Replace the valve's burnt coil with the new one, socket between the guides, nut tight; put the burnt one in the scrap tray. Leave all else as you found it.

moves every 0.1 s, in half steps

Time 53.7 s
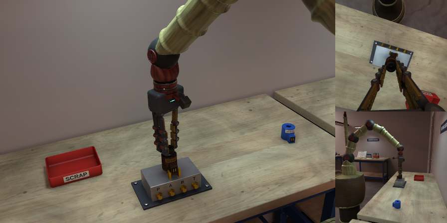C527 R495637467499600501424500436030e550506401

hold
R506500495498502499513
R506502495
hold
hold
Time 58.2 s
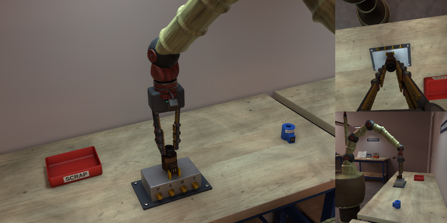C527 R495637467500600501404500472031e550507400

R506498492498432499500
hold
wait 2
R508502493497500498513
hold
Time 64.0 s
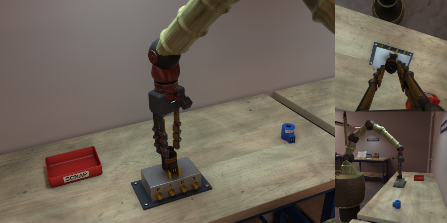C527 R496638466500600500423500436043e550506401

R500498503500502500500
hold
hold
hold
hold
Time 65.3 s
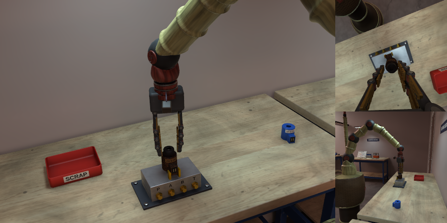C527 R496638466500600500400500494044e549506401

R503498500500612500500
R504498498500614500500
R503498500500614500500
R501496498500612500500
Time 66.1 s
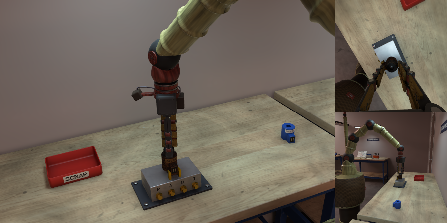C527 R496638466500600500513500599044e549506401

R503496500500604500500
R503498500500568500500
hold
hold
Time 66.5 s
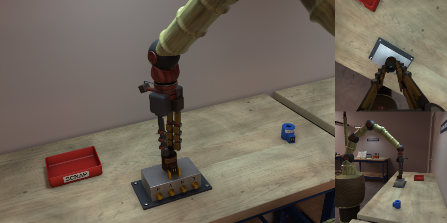C527 R495638466500600500560500580031e549507401

hold
hold
hold
hold
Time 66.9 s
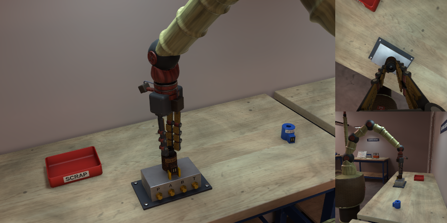C527 R495638466500600500559500581031e549507401

hold
hold
hold
R501498498500454500500
R501498498500408500500
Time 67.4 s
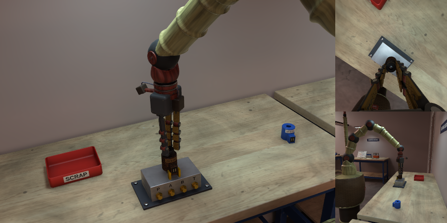C527 R495638466500600500540500592031e549507401

R504498498500390500500
R502496497502388501500
R502496497500386503500
R502496497500386500500
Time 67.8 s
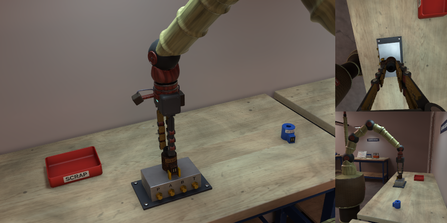C527 R496638467500600501460499592031e549506401

R504496495500388500500
R502496494500388500500
R502496494498388499500
R503496492498386499500
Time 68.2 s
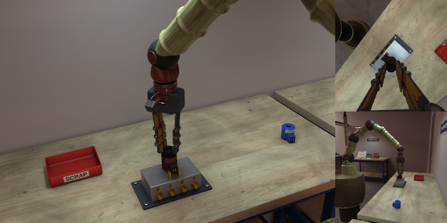C527 R495638467500600501406500533031e549506401

R503496492498386499500
R505496494500388500500
R506494492498388499500
R506494492498394499500
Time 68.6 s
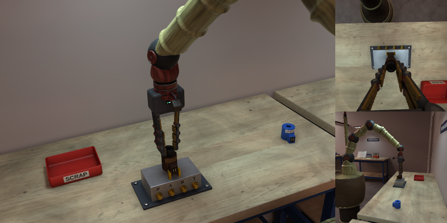C527 R495638467500600501412500453031e550506401

R506496492498432499500
Re488504516
hold
hold
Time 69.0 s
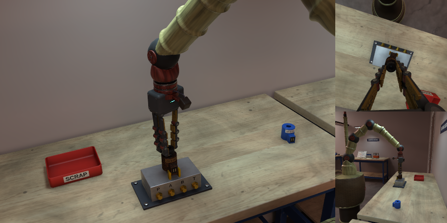C527 R495638467499600501423500436031e550506401

R508500493497500498513
R508502493
hold
hold
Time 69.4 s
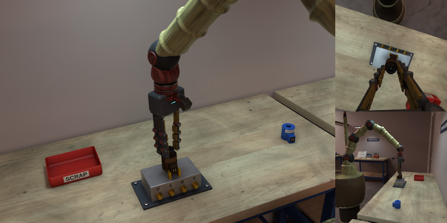C527 R496638466500600500423500436041e549506401

hold
hold
hold
hold
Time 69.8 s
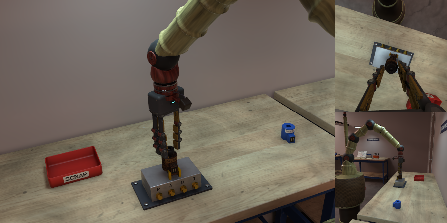C527 R496638466501600500423500436044e549506401

hold
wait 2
R503498500500546500500
R503498500500592500500
R503496500500612500500
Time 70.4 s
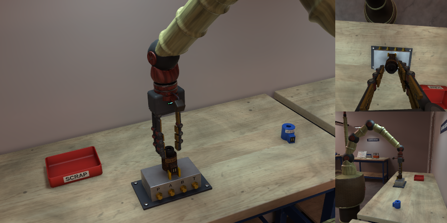C527 R496638466501600500407501464044e549506401

R503496500500614500500
R503496500499614502500
R501498498499612502500
R503496500500612500500
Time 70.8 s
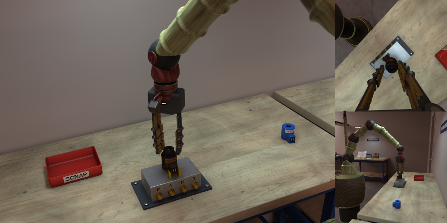C527 R495638466500600500410500544044e549506401

R503496500500612500500
R503496500500612500500
R503498500498614499500
R503498500498614499500
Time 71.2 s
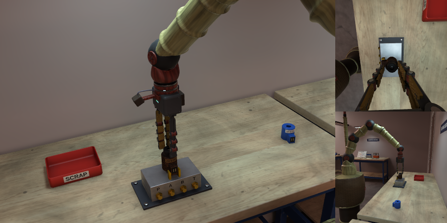C527 R496638466500600500472500596044e549507401

R503496500500612500476
R501496498500612500500
R501496498500606500500
R503498500500568500500
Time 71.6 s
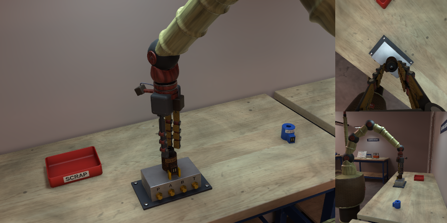C527 R495638466500600500550500587044e549507401

hold
hold
hold
hold
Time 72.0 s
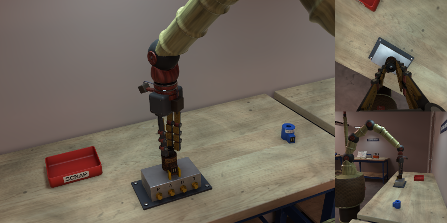C527 R495638466500600500559500581031e549507401

hold
R503496500500454500500
R503496500502408501500
R501496498502388501500
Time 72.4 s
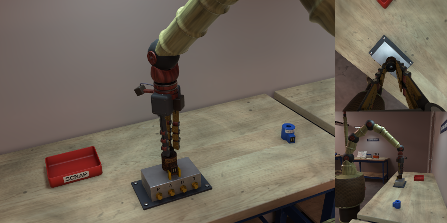C527 R496638466500600500530500595031e549507401

R502496497500388500500
R502494497500388500500
R502496497499388502500
R502496494499388502500
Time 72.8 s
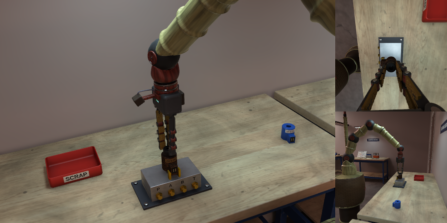C527 R496638467500600501460499592031e550506401

R502496494500386500500
R502496494500386500500
R503496492498388499500
R503496492498388499500
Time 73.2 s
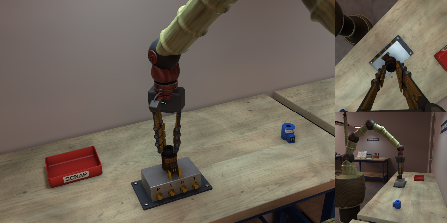C527 R495638467500600501403499523031e550506401

R503496492498386499500
R506496492498386499500
R506496492498394499500
R506498492498434499500
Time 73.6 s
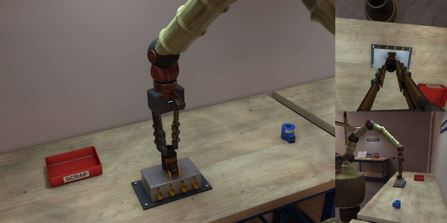C527 R495638467500600501412500453031e550506401

R506498492498476499500
hold
hold
R508500493497500498513
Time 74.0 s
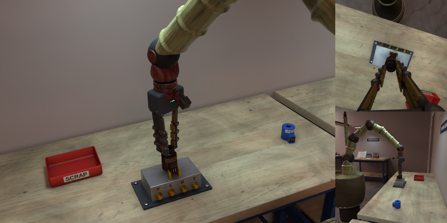C527 R495637467499600501423500436031e550506400

R508502493
hold
hold
hold
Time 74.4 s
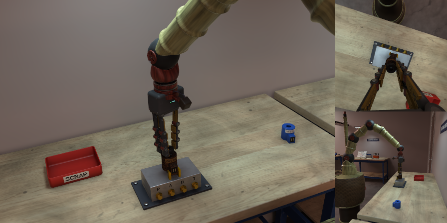C527 R496638466500600500423500436035e550506401

hold
hold
hold
hold
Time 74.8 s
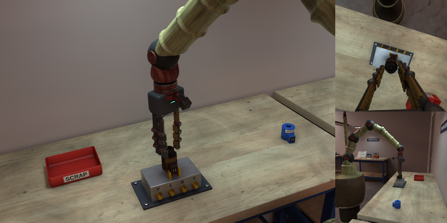C527 R495638466501600500423500436044e549507401

hold
hold
hold
R503498500500546500500
R503498500500592500500
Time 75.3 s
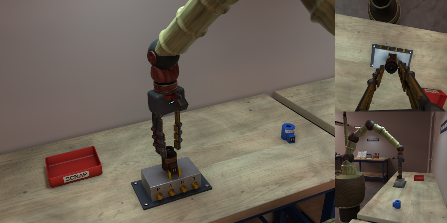C527 R496638466501600500416500446044e549507401

R503498500500612500500
R503496500500612500500
R503496500500614500500
R501496498500614500500
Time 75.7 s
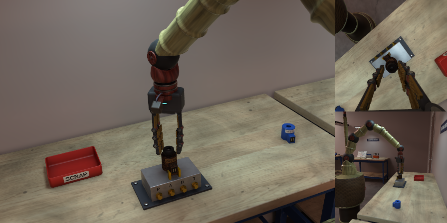C527 R496638466501600500406501535044e549507401

R501496498499612502500
R503496500499612502500
R504498501500612500500
R503498500500612500500
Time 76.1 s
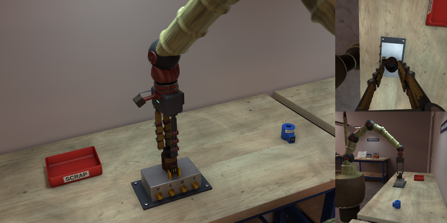C527 R496638466500600500462500592044e550507401

R501496498500614500500
R503496500500614500476
R503496500498612499500
R503498500500604500500
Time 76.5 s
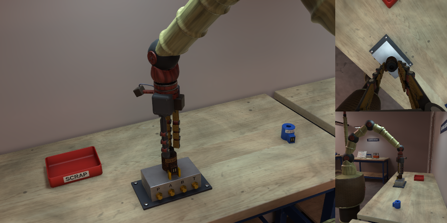C527 R495638466500600500542500591043e549507401

R503498500500568500500
hold
hold
hold
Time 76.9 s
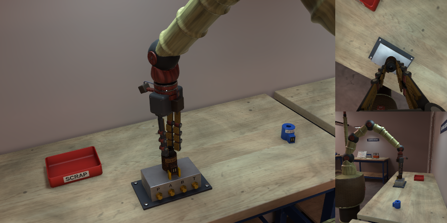C527 R496638466500600500559500581031e549507401

hold
hold
R501496498500454500500
R501494498502408501500
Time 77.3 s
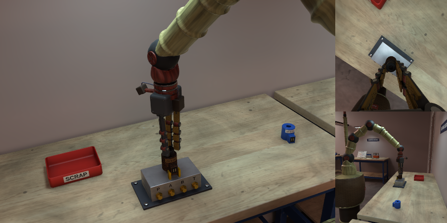C527 R496638466501600500540500592031e549507401

R501494498500388503500
R501496498499388502500
R500496497500386500500
R501496496500386500500
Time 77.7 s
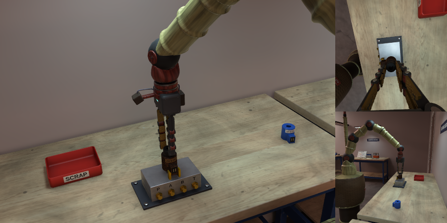C527 R496638467500600501460500592031e550507401

R501496496500386500500
R500496493499386502500
R500496493499386502500
R503496492500386500500
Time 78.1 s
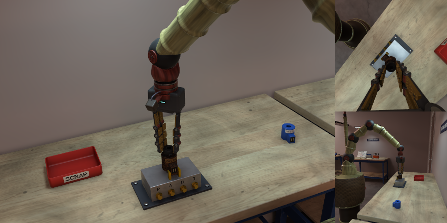C527 R495638467500600501406499533031e550507401

R502498491498386499500
R504498491498386499500
R504498491498386499500
R504498491498394499500
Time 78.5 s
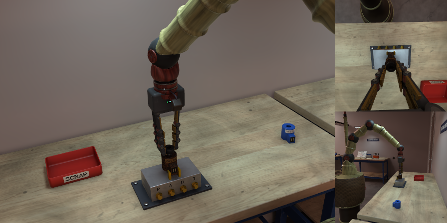C527 R495637467499600501408500462031e550506400

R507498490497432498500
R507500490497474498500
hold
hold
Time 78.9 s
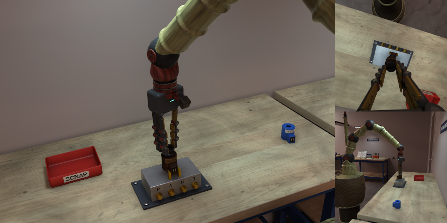C527 R495637467499600501423500436031e550506400

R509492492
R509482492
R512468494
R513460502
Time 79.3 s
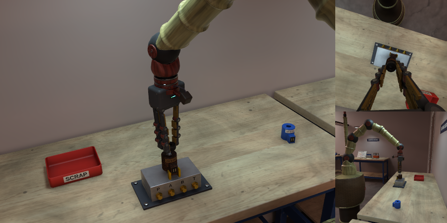C527 R496633466500600500423500436031e551505399

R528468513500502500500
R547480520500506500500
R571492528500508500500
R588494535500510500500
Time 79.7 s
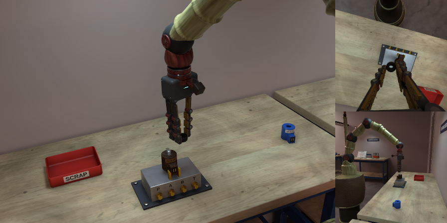C527 R507630471500600500420500439032e557503399

R599498538500510500500
R599502538501512498500
R592520533501512498500
R580538529501512498500
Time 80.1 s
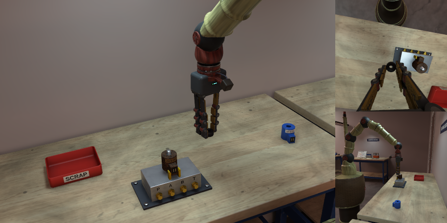C527 R527633478499600500416499446031e565502401

R561564522500514497500
R539582514501514498500
R519598504501512498500
R507600498501510498500
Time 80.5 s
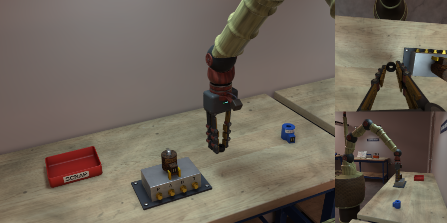C527 R534651481500600499411500455031e565508411

R501594496503510500500
R498582496503508500500
R498562496502506501500
R500542497502504501500
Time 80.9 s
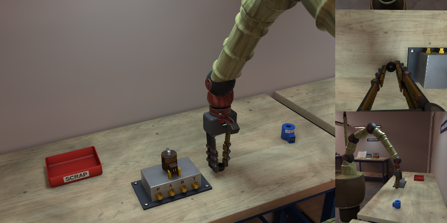C527 R534667481500600499409500460031e561517419

R501526498
R501518496
hold
hold
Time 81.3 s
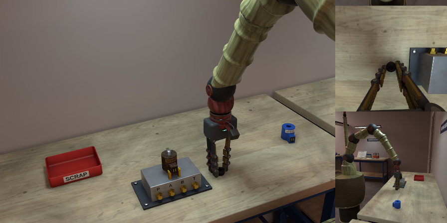C527 R534670481500600500408500460031e560520420

Re490500520
R501500498
hold
R501496498
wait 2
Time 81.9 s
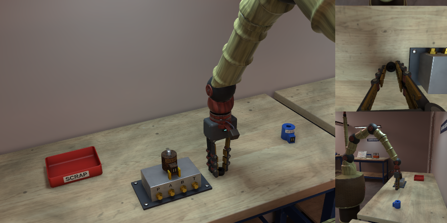C527 R534670481500600500408500460031e560519421

hold
R500498497500500500517
hold
hold
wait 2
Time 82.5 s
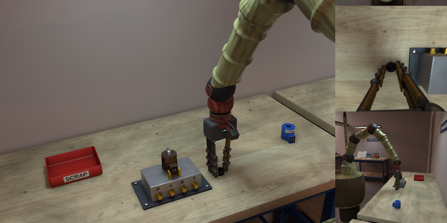C527 R534671481500600500408500460035e560519421

R501496498
hold
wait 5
R500496497
hold
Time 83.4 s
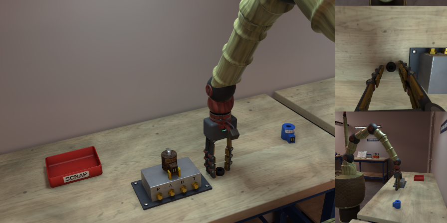C527 R534670481500600500408500460048e560519421

R500496497
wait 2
R501490498
R498478499502500501527
R497458498506500502500
